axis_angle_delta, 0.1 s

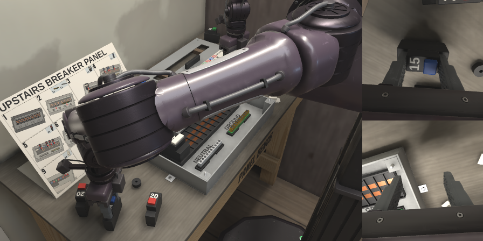R 364 -340 945, 0 0 -100, -38 -93 0, 60. L 443 345 880, 0 0 -100, 30 -95 0, 43. Base. Camera 66 693 1572, 34 -68 -65, -90 -44 -1

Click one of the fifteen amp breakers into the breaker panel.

right position: 0.0 0.0 0.0
left position: 0.0 0.0 0.7; rotation: -0.34 -0.93 0.15 0.1; gripper: 3.4
base: 0.0 0.0 0.0
